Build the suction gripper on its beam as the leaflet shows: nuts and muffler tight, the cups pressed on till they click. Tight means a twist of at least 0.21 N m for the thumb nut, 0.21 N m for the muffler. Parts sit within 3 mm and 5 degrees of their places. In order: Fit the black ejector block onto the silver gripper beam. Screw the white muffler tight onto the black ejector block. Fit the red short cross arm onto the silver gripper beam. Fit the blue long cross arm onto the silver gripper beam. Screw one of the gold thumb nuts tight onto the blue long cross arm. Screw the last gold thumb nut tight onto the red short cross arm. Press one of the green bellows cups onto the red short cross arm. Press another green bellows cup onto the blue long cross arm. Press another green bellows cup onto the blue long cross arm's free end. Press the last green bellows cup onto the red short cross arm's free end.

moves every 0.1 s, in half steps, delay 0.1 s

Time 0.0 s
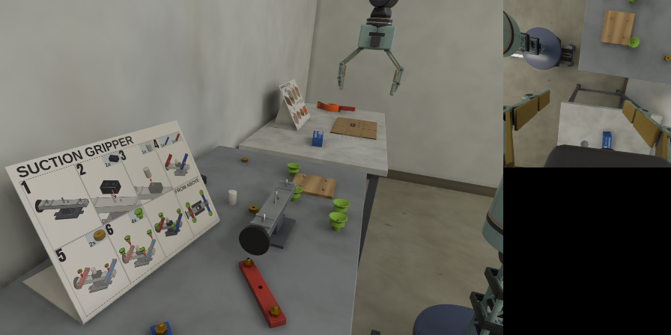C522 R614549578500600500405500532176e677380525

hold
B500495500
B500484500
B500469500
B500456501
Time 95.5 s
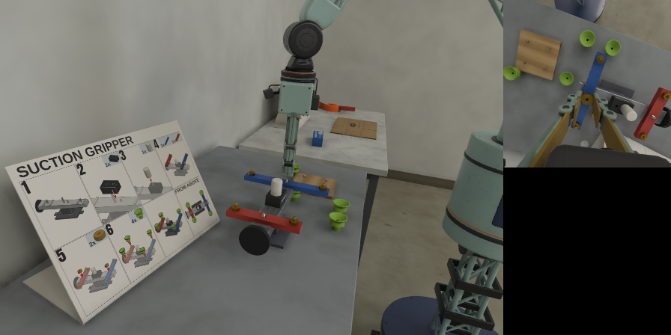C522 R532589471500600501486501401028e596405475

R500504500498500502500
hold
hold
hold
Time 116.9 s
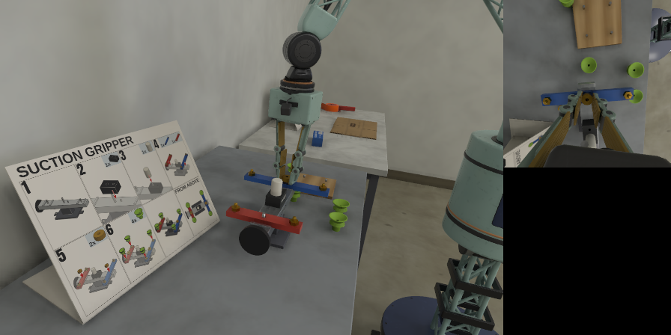C522 R532594471500600500580500441026e592408475

R498500500500584500500
R498500500500572502500
R498500500500540502500
R498500500500514500500
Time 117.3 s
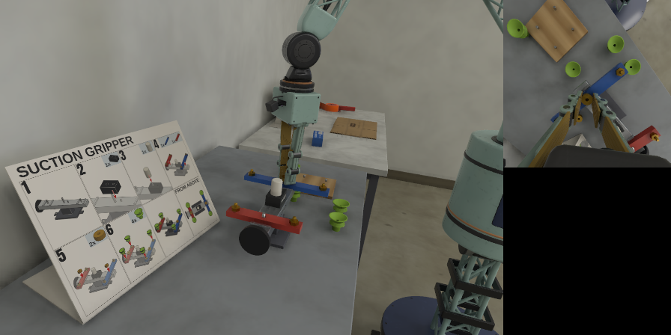C522 R532594471500600500533500406026e592408475

hold
hold
R498500500500464502511
R498500500500428502500
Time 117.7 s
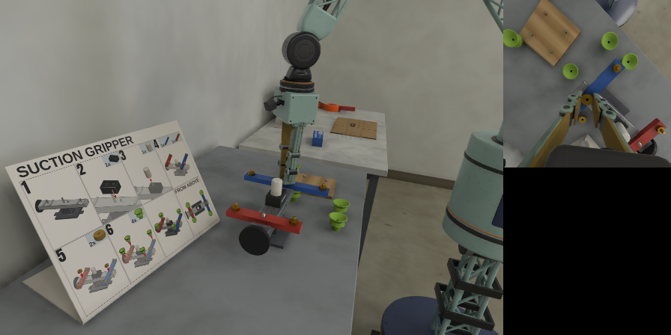C522 R532594471500600500527500404026e592409475

R498500500500414500500
R500500500500414500500
R502500500500416500500
R502500500500418500500
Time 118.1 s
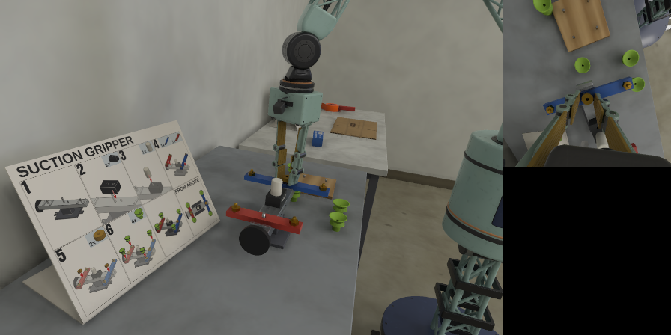C522 R531594471500600500575500434038e592408475

R500500500500416500500
R500500500500416500500
R500500500500418500500
R500500500500418500500
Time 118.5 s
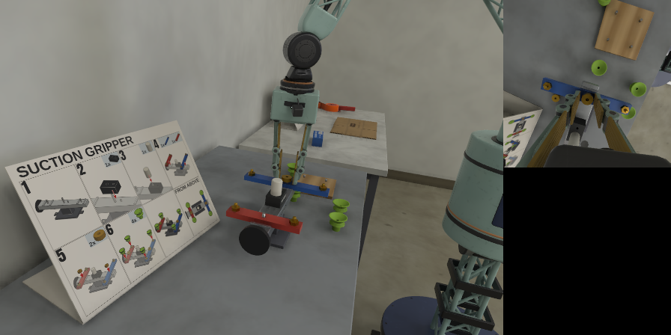C522 R532594471500600500600500491038e592408475

R500500500500418500500
R500500500500416500500
R500500500500416500500
R500500500500418500500
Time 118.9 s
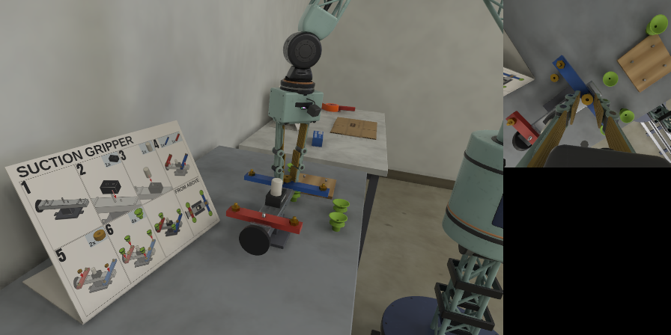C522 R532594471499600500586501551038e592408475

R500500500500418500500
R500500500500418500500
R500500502500416500500
R500500502500416500500
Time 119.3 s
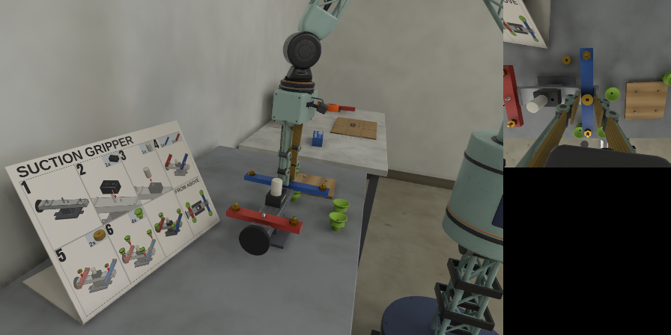C522 R532594471500600500541501591038e592408475

R500500500502418500500
R500500500502418500500
R500500498500416500500
R500500500500416500500
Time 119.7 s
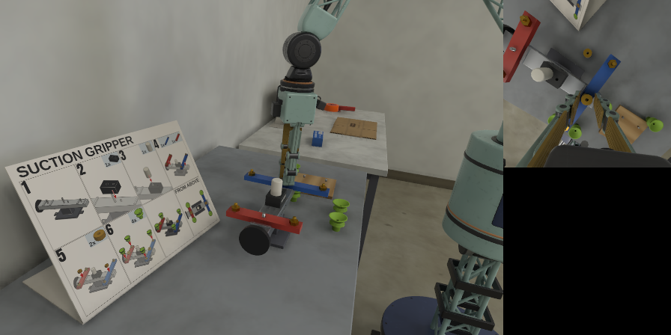C522 R532594471500600500479500598038e592408475

R500500500500418500500
R500500500500418500500
R500500500500418500500
R500500500500418500500
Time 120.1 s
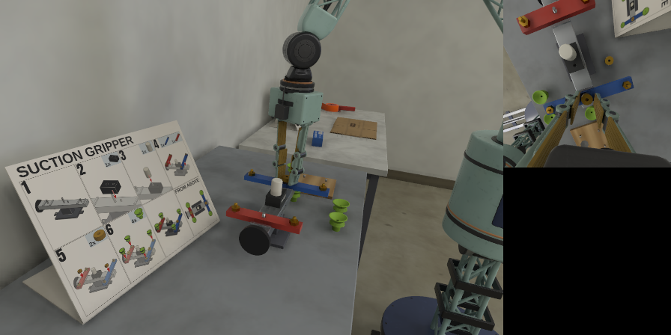C522 R532594471500600500426500567038e592408475

R500500500500416500500
R500500500500416500500
R500500500500418500500
R500500500500418500500
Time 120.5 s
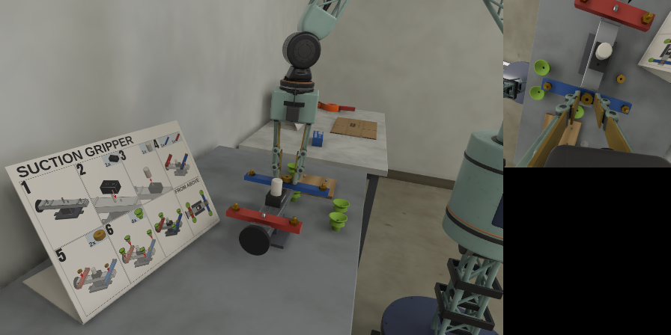C522 R532594471500600500401500510038e592408475

R500500500500418500500
R500500500500416500500
R500500500500416500500
R500500500500418500500
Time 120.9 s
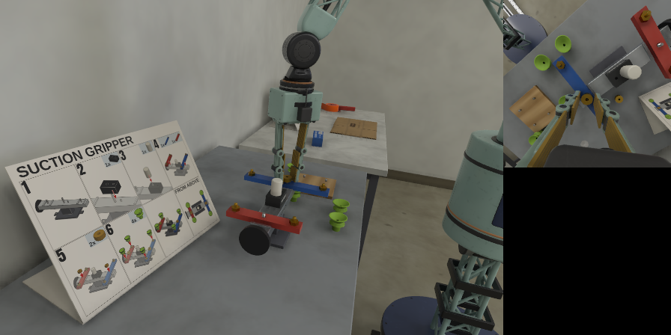C522 R532594471500600500413500450038e592408475

R500500500500418500500
R500500500500418500500
R500500500500418500480
R500500500500460500500
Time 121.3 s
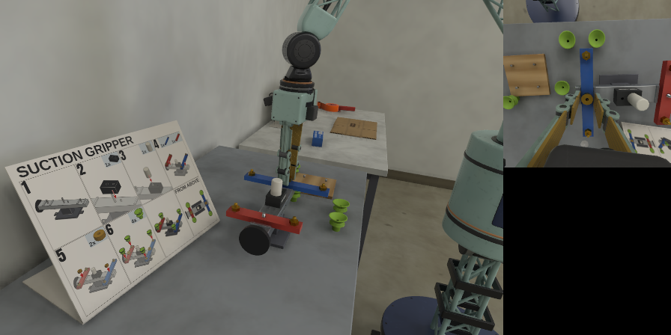C522 R532594471500600500459500409038e592408475

R500500500500528500500
R500500500500572500500
R500500500500584500500
R500500500500586500500
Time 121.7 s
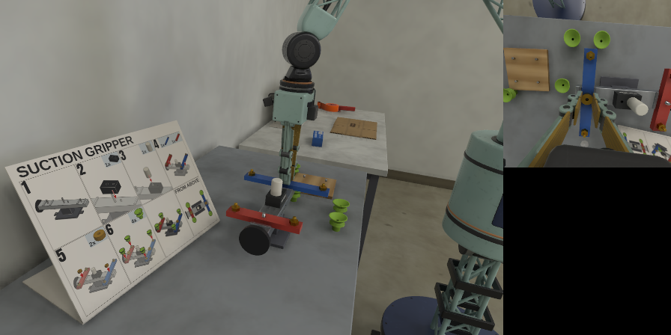C522 R532594471500600500454500411026e592408475

R500500500500584500500
R500500500500582500500
R500500500500582500500
R500500500500584500500
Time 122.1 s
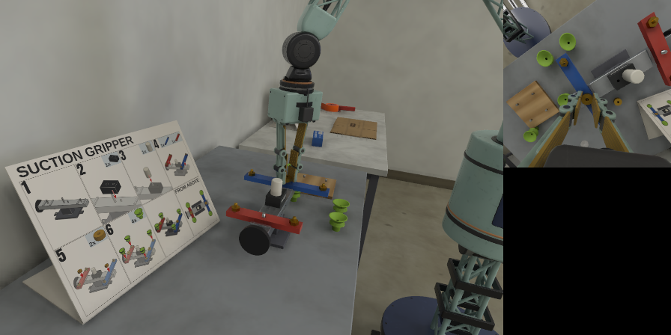C522 R532594471500600500410500456026e592408475

R500500500500584500500
R500500500500584500500
R498500500500582500500
R498500500500582500500
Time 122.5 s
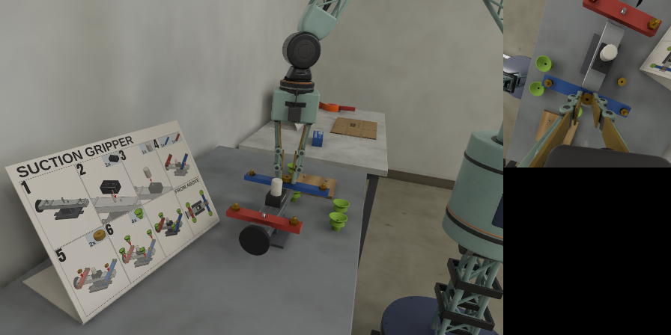C522 R532594471500600500402500518026e592408475

R498500500500584500500
R498500500500584500500
R498500500500582500500
R498500500500582500500
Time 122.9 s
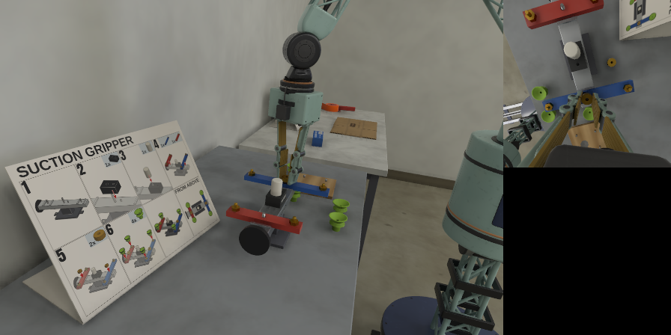C522 R532594471500600500431500572026e592408475

R498500500500584500500
R498500500500584500500
R498500500500582500500
R498500500500582500500
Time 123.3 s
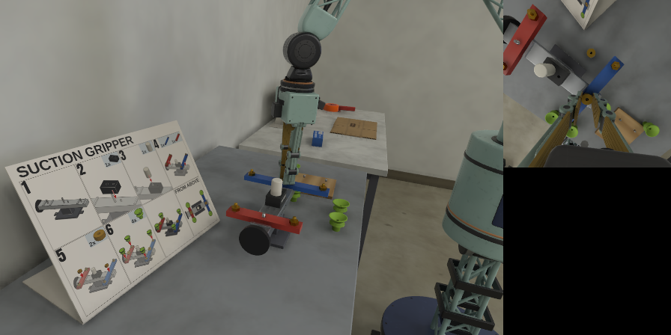C522 R532594471500600500486500599026e592408475

R498500500500584500500
R498500500500584500500
R498500500500584500500
R498500502500582500500
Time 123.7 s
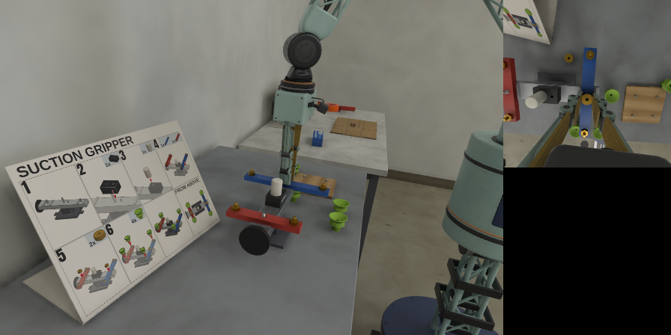C522 R532594471500600500547500588026e592408475

R498500502500582500500
R498500502500582500500
R498500500500584500500
R498500500500584500500
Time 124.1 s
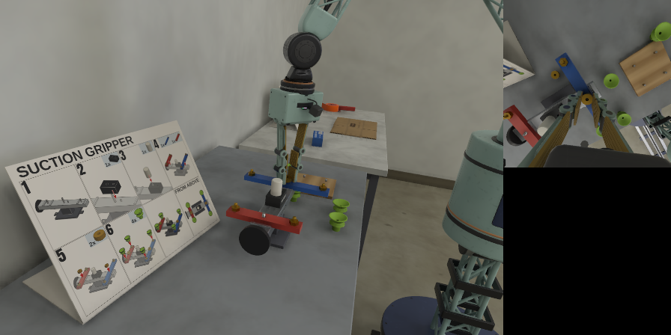C522 R532594471500600500589500545026e592408475

R498500502500582500500
R498500502500582500500
R500500502500584500500
R500500502500584500500
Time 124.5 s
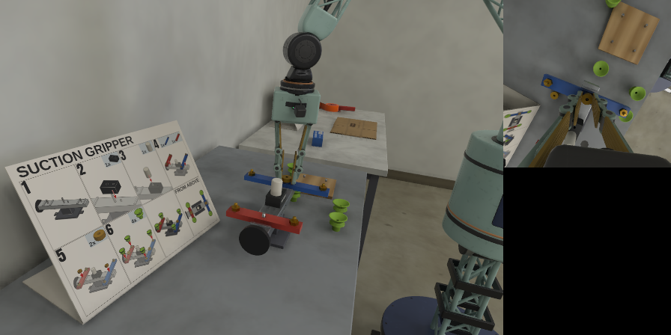C522 R532594471500600500599500484026e592408475

R500500502500582500500
R500500502500582500500
R500502502500584500500
R500502502500584500500
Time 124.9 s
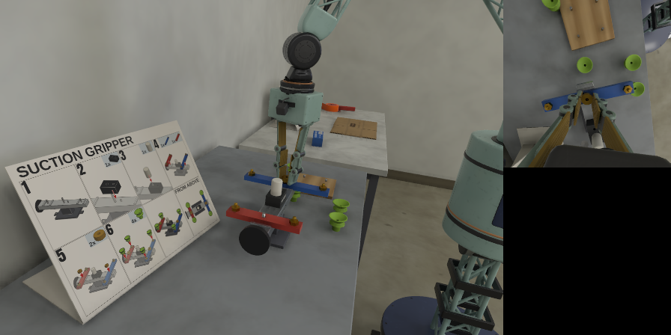C522 R532594471500600500570500429026e592408475

R500502502500572500500
R500500500500542500500
hold
hold
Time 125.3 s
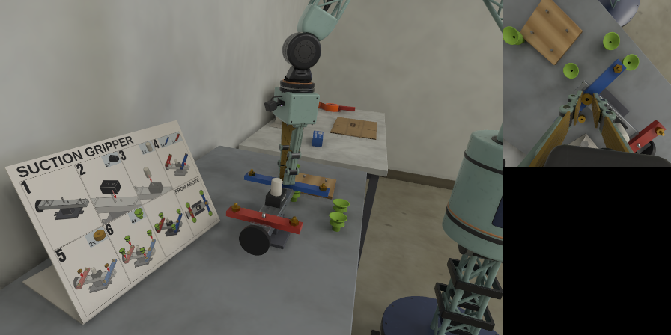C522 R532594471500600500528500404026e592409475

R500500502500466500511
R500500502500432500500
R500500502500420500500
R500500500498420500500
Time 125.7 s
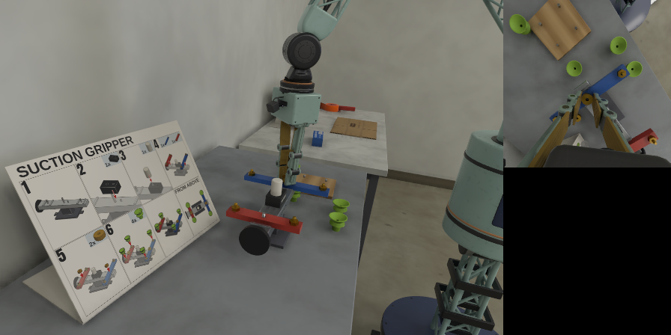C522 R532594471500600500550500413036e592409475

R500500498500420500500
R500500500500420500500
R500500500500420500500
R500500502500420500500
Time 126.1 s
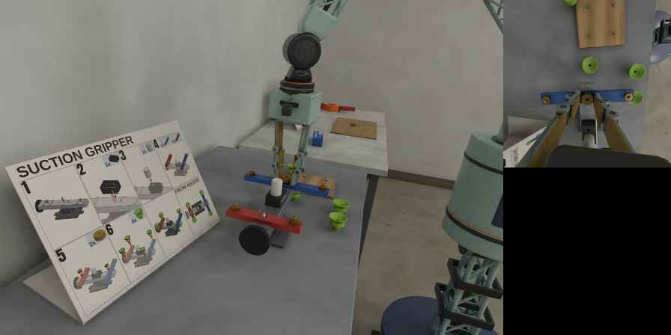C522 R532594471500600500590500457038e592409475

R500502500500420500500
R500500498500420500500
R500500500500420500500
R500500500500420500500
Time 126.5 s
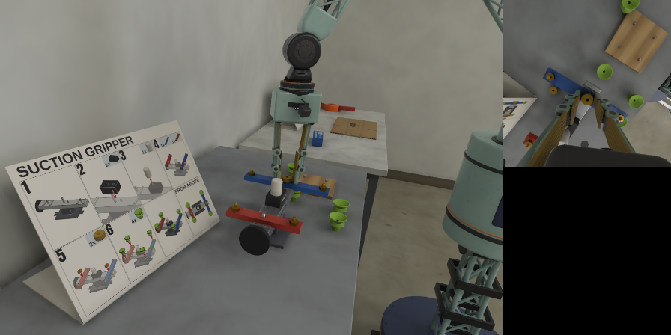C522 R532595471500600500599500516038e592409475

R500500500500422500500
R500500500500422500500
R500500500500420500500
R500500500500420500500
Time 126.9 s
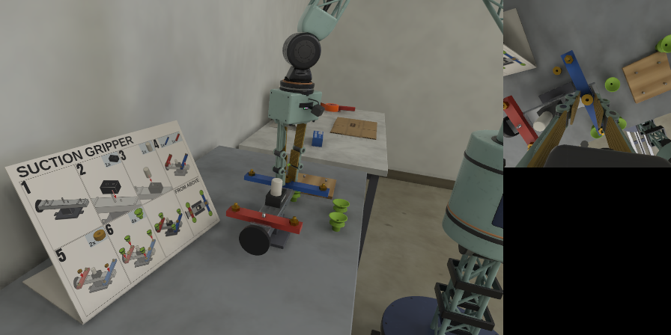C522 R532595471500600500573500568038e592409475

R500500500500420500500
R500500500500420500500
R500500500500420500500
R500500500500422500500
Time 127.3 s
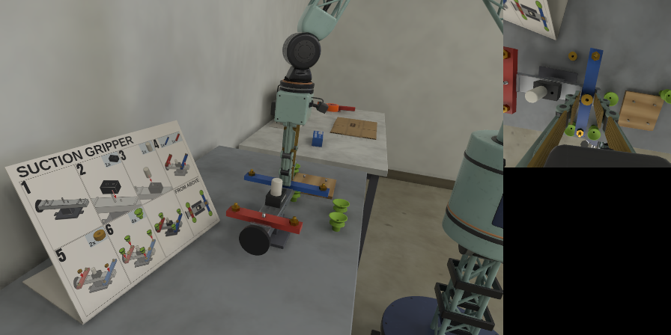C522 R532594471500600500521500598038e592409475

R500500500500422500500
R500500500500420500500
R500500500500420500500
R500500500500420500500
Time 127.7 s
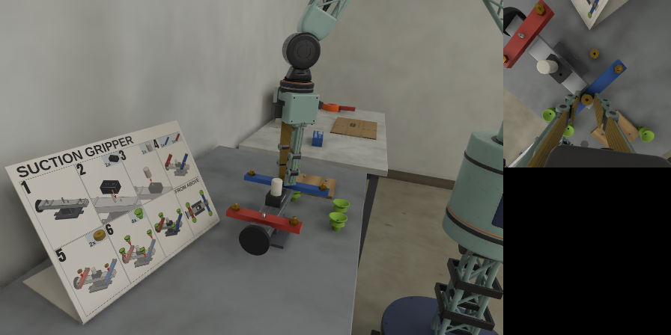C522 R532594471500600500462500593038e592409475

R500500500500420500500
R500500500500420500500
R500500500500422500500
R500500500500422502500
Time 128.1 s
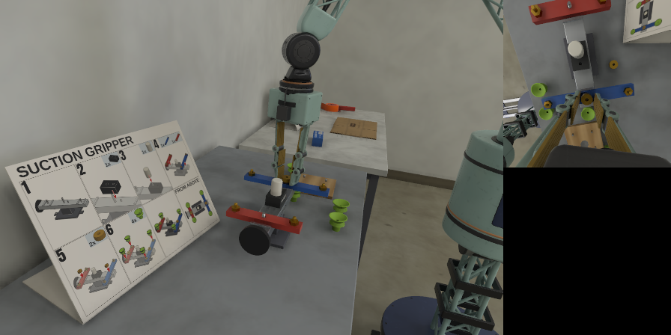C522 R532594471500600500416500554038e592409475

R500500500500420502500
R500500500500420500500
R500500500500420500500
R500502500500424500480
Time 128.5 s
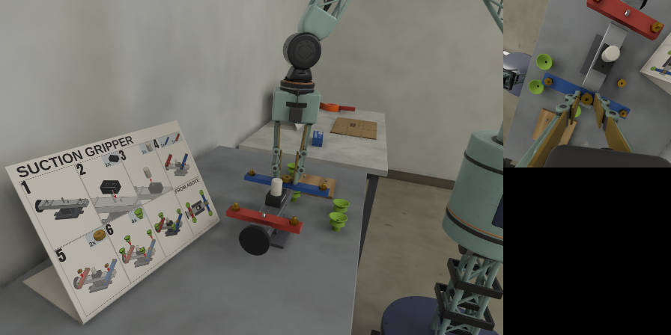C522 R532594471500600500400500498038e592409475

R500500500500474500500
R500500500500538500500
R500500500500574500500
R500500500500582500500
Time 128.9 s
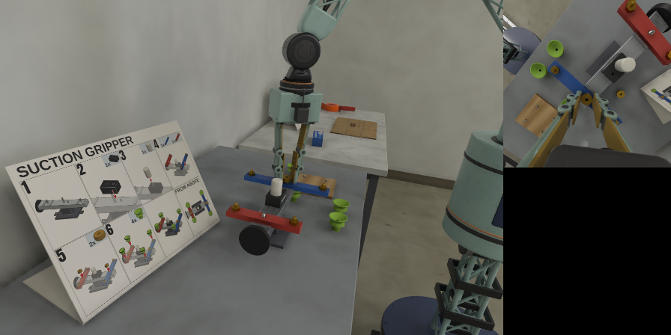C522 R532595471500600500402500479028e592409475

R498500500500582498500
R500500500500582500500
R500500500500582500500
R500500500500580500500
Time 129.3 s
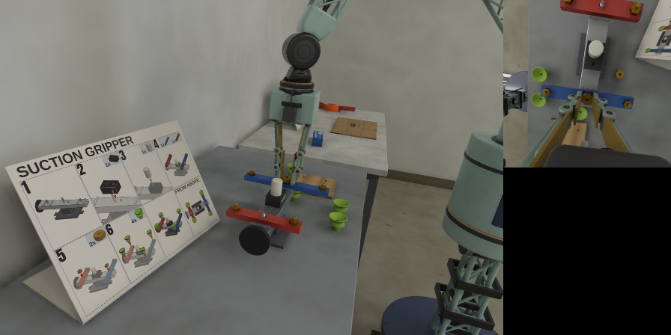C522 R532595471500600500408500539027e592409475

R500500500500580500500
R500500500500580500500
R500500500500580500500
R500500500500580500500
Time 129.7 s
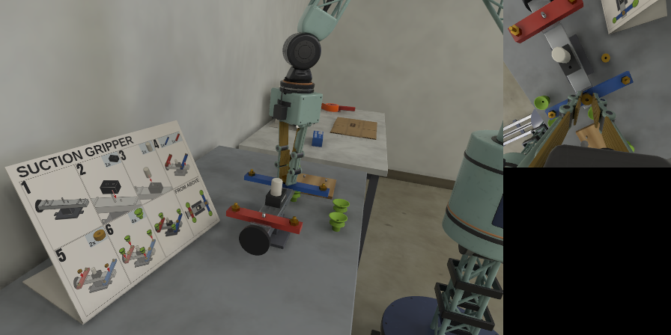C522 R532595471500600500447500585026e592409475

R500500500500580500500
R500500500500580500500
R500500500500580500500
R500500500500580500500
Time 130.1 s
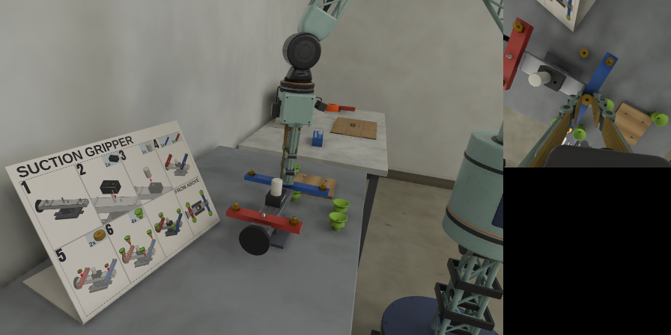C522 R532595471500600500504500600026e592409475

R500500500500580500500
R500500500500580500500
R500500500500580500500
R500500500500580500500
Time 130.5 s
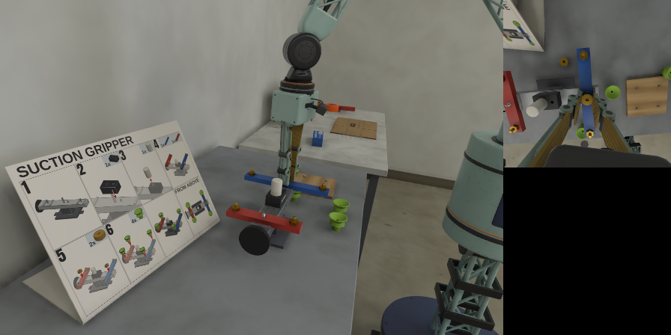C522 R532595471500600500560500580026e592409475

R500500500500580500500
R500500500500582500500
R500500500500584500500
R500500500500584500500
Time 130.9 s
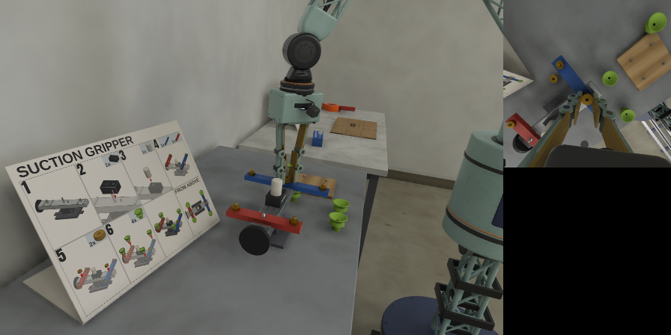C522 R532595471500600500594500534027e592409475

R498500500500564500500
hold
R500500500500508500500
hold
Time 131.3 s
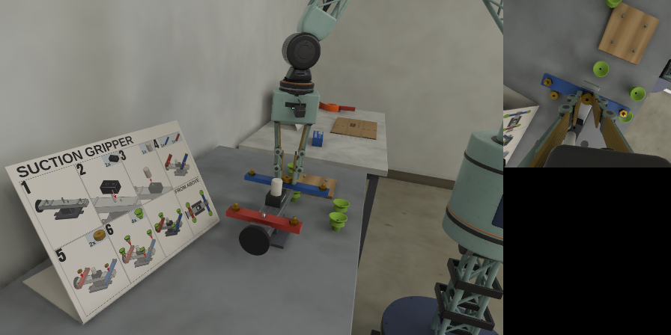C522 R532595471500600500600500492028e592409475

hold
R500500500500518500500
R500500500500546500500
R500500502500546500500
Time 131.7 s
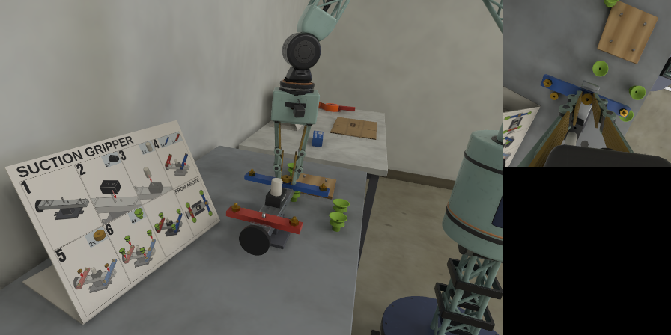C522 R532595471500600500599500486028e592409475

R500500500500522500500
hold
hold
R498500500500504500511
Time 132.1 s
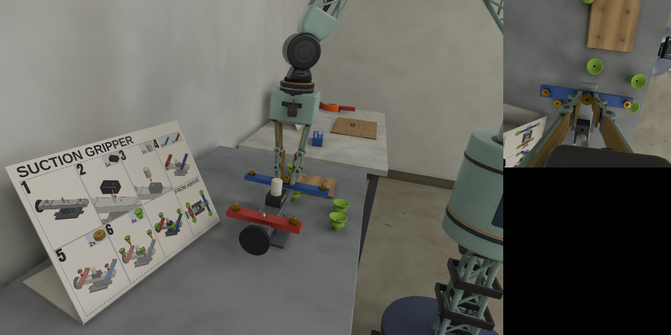C522 R532595471500600500594500467026e592409475

hold
R500500500500502500500
hold
hold
R500500500
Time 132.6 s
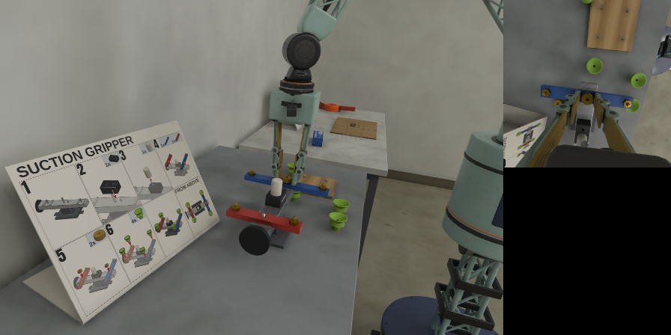C522 R532595471500600500594500466038e592409475

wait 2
R498480500
R492460499500494500500
R480456496500472500500
R467470490500446500503
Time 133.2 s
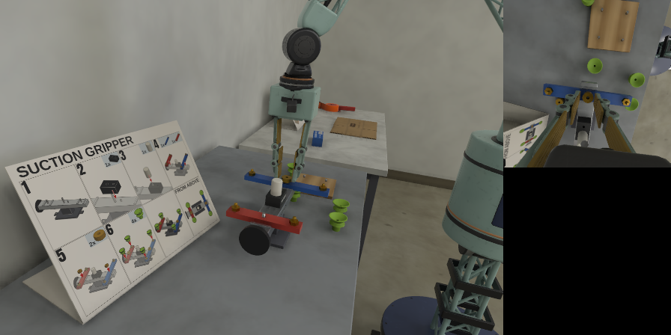C522 R531590471500600500594500467038e594406475

R461486489500430500500
R465496490500424500500
R467500492500424500500
R465500492500424500500
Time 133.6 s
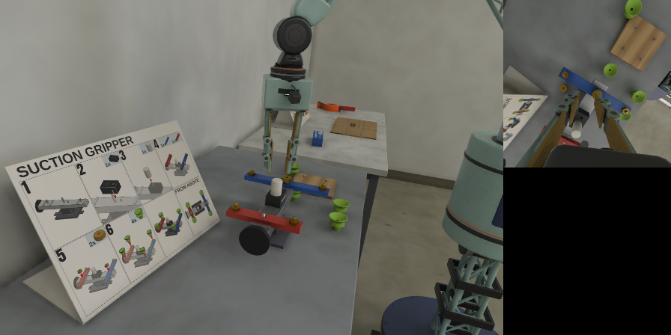C522 R524586469500600500599500514041e594407474

R467500492500424500500
R467502490500424502500
R467502490500424502500
R467502492500424502500
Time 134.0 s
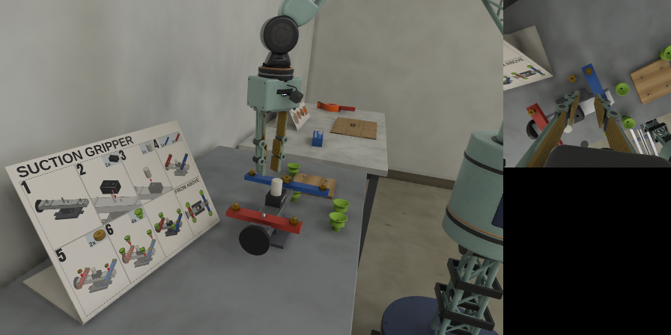C522 R517586467501600500576499566041e591410473

R467506492498424502500
R469510492498424502500
R469514492500424502500
R473518493500424502500
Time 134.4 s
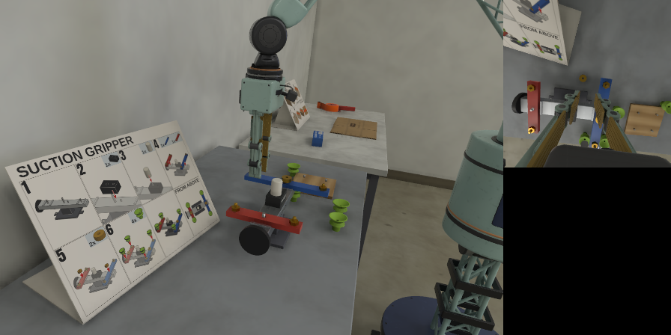C522 R510587465501600500528500596041e587414472

R475524493500424502500
R478528495500424502500
R482528496500426502500
R486530496500426502500
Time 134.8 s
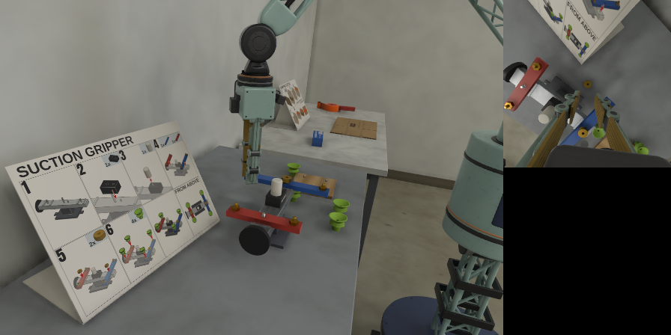C522 R504592464501600500471500596041e582420471

R488532497500424502500
R490534497500424502500
R494538499500424502500
R496540500498430502500
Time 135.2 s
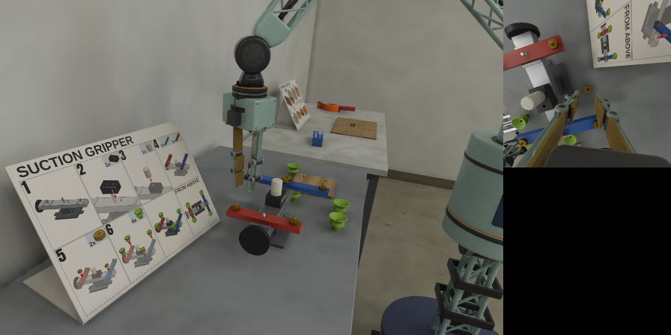C522 R502599463501600500424500565040e578426470

R498536498500454502500
R500532500500478502500
R500520500
R500510502
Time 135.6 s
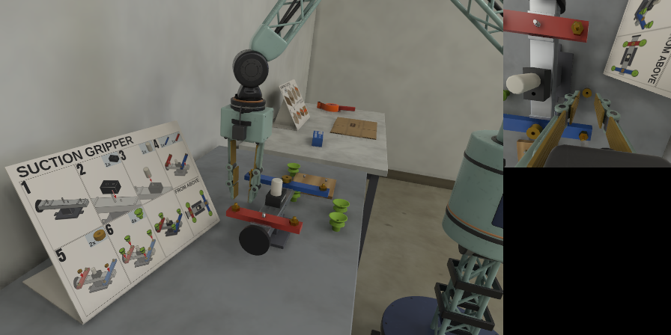C522 R501607463500600500406500533041e575431470

R500504500
hold
hold
hold
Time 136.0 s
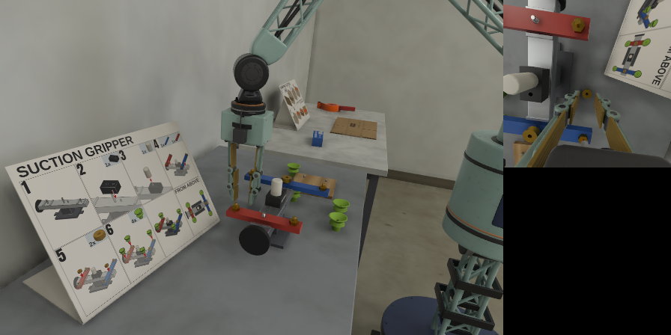C522 R501608463500600500406500533041e574432470

R500514500
R502530498
R502542498
R500540500
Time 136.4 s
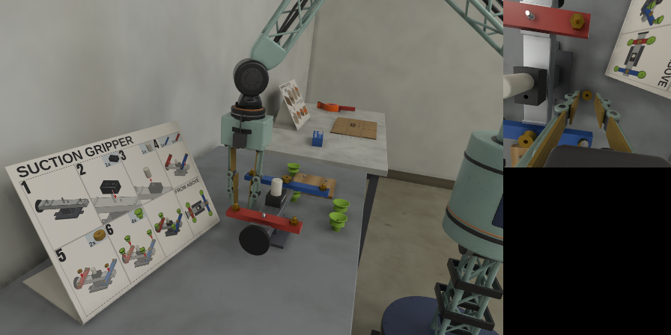C522 R501613463500600500406500533041e573433470

R500532500
R500522500500500500477
R500512500
hold
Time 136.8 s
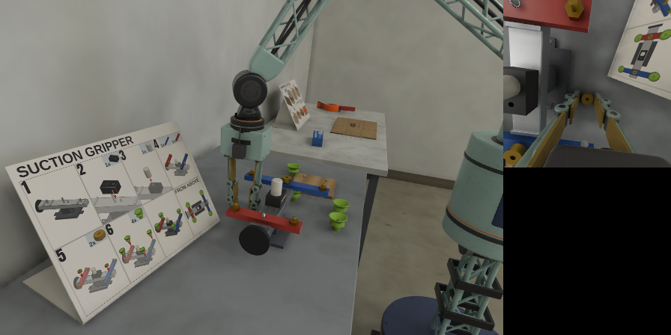C522 R501619463500600500406500533040e570438469

hold
hold
hold
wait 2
R500478500
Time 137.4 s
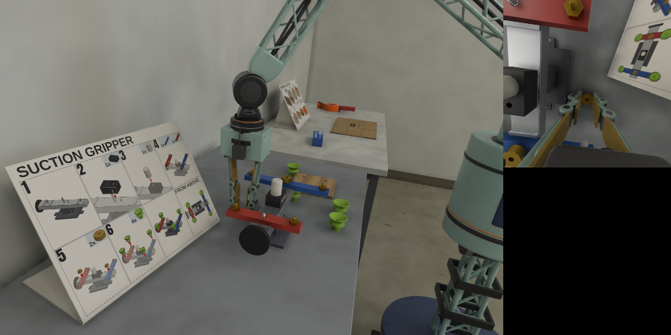C522 R501619463500600500406500533026e570439469

R500454500
R502422496
R503406492500498500500
R506400485500494498500
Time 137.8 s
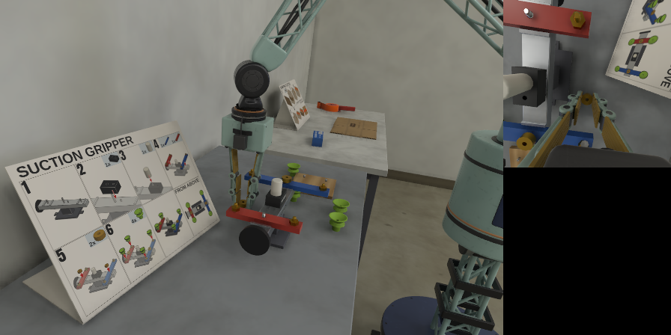C522 R501610462499600500406499533026e574432470

R507406477500486498500
R508422471500464496500
R510434465500440496500
R511448459500428498500
